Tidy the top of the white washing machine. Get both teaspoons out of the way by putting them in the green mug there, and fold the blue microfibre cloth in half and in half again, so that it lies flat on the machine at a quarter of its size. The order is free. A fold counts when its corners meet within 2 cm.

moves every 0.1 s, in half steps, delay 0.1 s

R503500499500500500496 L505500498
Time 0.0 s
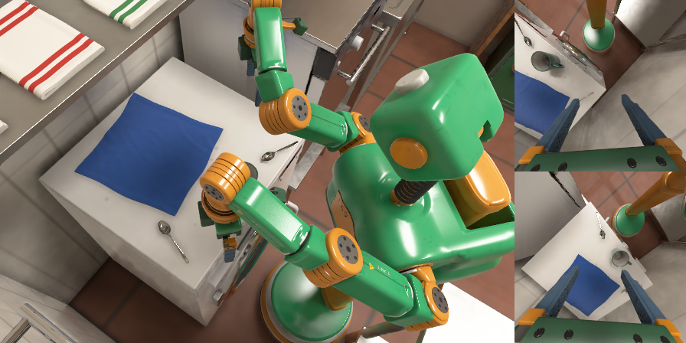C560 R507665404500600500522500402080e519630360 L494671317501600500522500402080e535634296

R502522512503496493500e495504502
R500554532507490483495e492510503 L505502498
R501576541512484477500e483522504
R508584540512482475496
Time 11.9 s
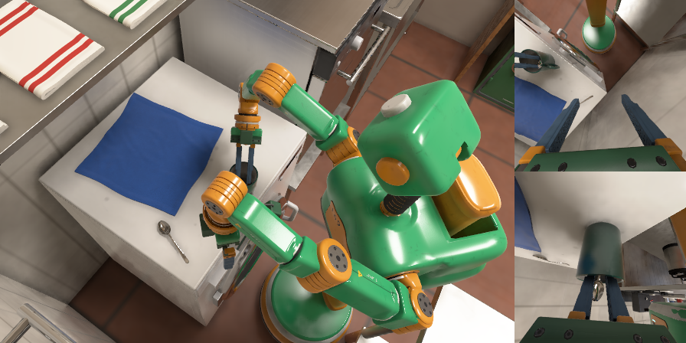C560 R503727374497564423600500496018e517647390 L494684317501600500522500402080e535648297

hold
hold
hold
R501472518 L494518500501510507497
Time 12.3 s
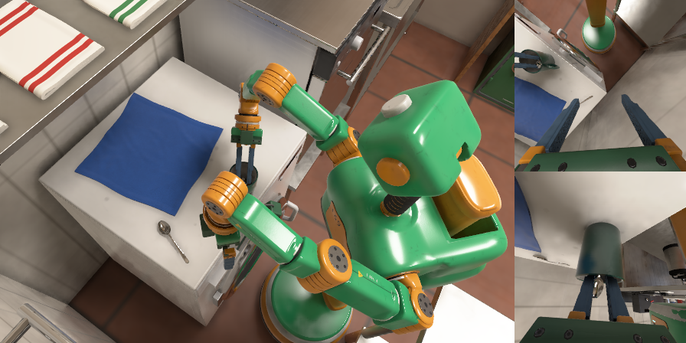C560 R503727374497564423600500496018e517647390 L494684317501600500522500402080e535648297

R501446535 L484534502505522515495
R503430542 L481542503507528520500
R503420546500500500503 L479546504507528520497
R500440543504492506500 L478546506507530520500
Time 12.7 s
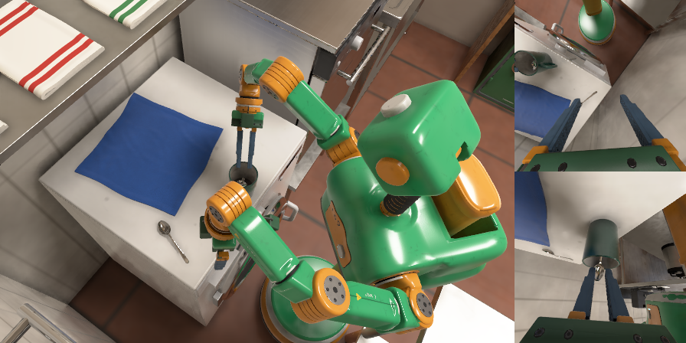C560 R503715381497565424600500496018e520643391 L490692318490599504506504400072e534648285

R493482534511480511503 L475546507509532521497
R487512527516474515500 L474546507508532523500
R486518525517472517500e495508507 L474546505506530522500e498524462
R486518525519470518500 L476544506507530520500e498526467
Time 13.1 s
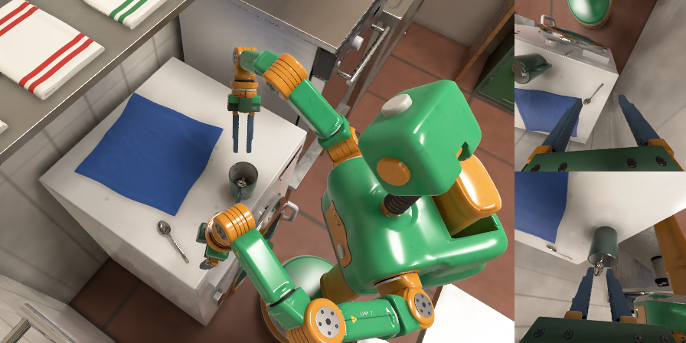C560 R501712390503572431599509514023e521642392 L484703320475596514479509403069e532655273

R488518525519470518505 L478544506507530520495e497530469
R488518525518472520500 L478544506506530522500
R485518526518472520500 L478544506506530522497
R485518526519472518500 L478544506506530522500
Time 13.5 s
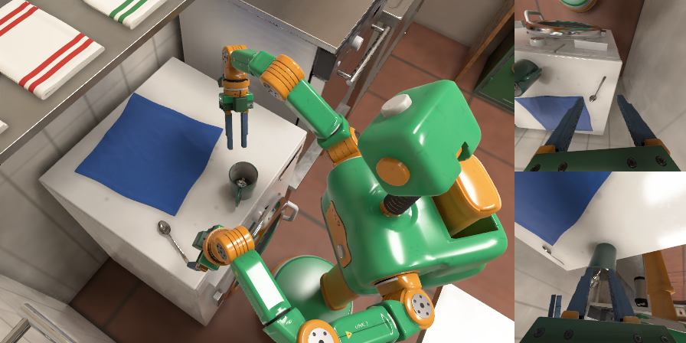C560 R497716396506582442591519537028e520644392 L478713322466590526456509410061e531662266

R483518526520472519505 L478544506507530520500
R483516526520472519500 L477544508507530520500
R485516526519472518500 L478544506506530522495
R485516526519472518500 L478544506506530524500
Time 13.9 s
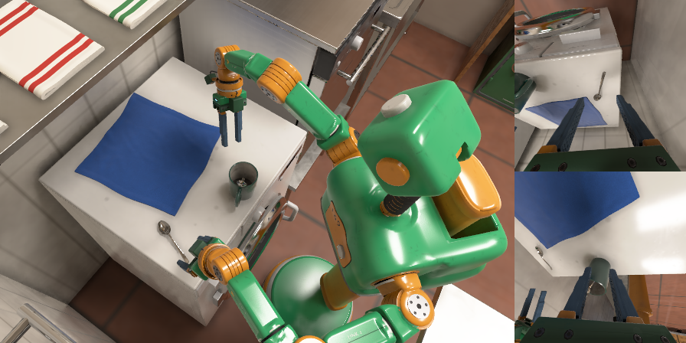C560 R494719401506589455580523555033e519644391 L473722324461584537439506421056e531669263

R483516526519472518500 L478544506506530522500
R488512519514480514500 L485532505504522517500
R496506509508492507503 L494514500
R502500501
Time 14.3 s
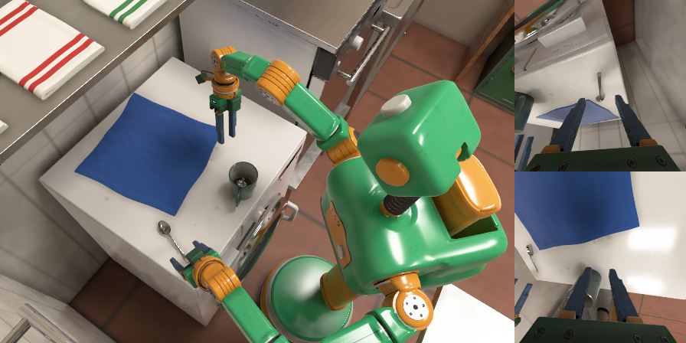C560 R491723406503594466567523571036e519645390 L469730325458577548425500434056e532678260

L503498497500500500500
hold
L503500499
hold
hold
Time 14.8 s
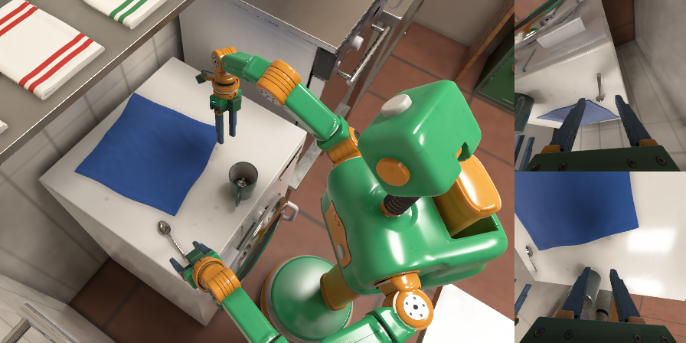C560 R491722406503594466567523570036e519644389 L469730325458577548425500434056e532679260

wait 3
L505498498
hold
hold
R502500501501498503500 L504504500500500500488
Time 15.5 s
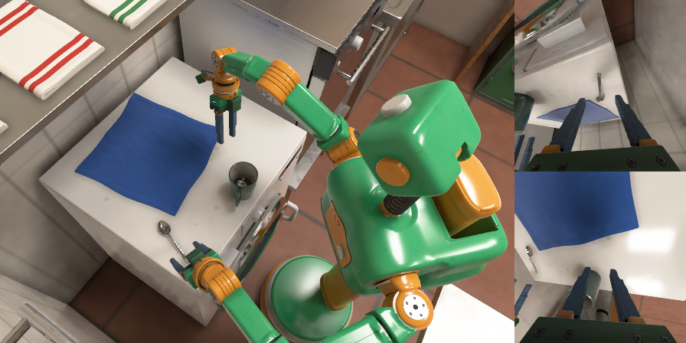C560 R491722406503594466567523570036e519644389 L470729325458577548425500434056e532678260

R494506510508488507500 L500524506
R487512521514478514504 L494544510500500500480
R483516526519472518500 L492552510
R481516525519470518500 L494548509502500501496
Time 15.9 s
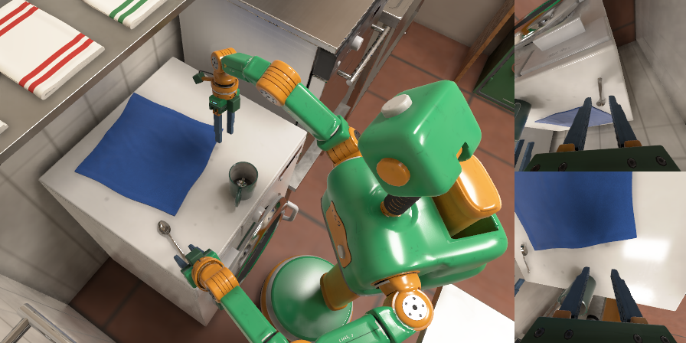C560 R488724409500596473557523579040e519644389 L468736327458577548424500434032e531681262

R481514525519470518500 L497542507
R483512526519474518500 L499536504
R491506516513484512500 L502520501
R499502504505494504503 L503506497
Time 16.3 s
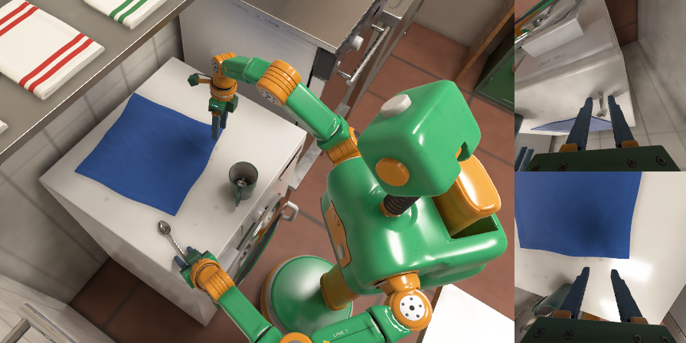C560 R484727415492599485538517591040e519644389 L467744328458576549424501435028e531687266

hold
L503504499498500499500
hold
hold
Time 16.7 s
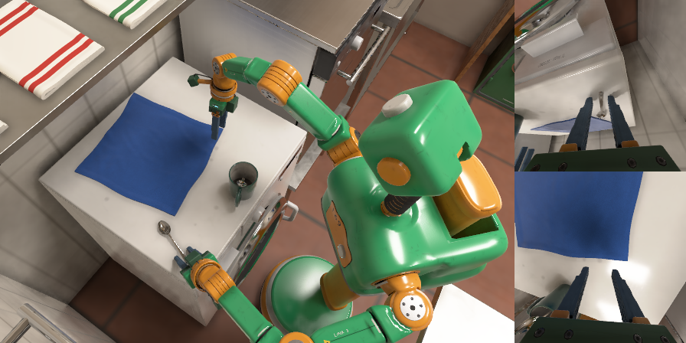C560 R484727415491599486536516592043e519644389 L467744328458576549424500434028e531687266

hold
R494506510508488507500 L503504499498500499494
R483512521516476515504
R479514526519472518500 L500504496499500502494
R477514525519472518505
